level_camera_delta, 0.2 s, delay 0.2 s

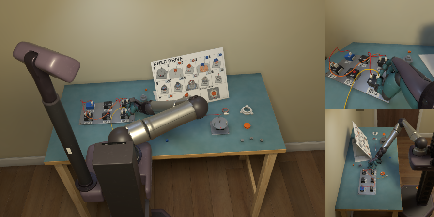R -298 1387 1308, -69 72 -3, -6 -2 100, 2, tips 17 34 106, 18 56 108, 7 45 62, -10 43 56, -22 42 51. Base. Camera 1429, -5 72 69, 100 7 0

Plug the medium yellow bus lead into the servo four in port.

R499501500500500500498t501512494i503487493m500500500r500499500l501500500 B500500500
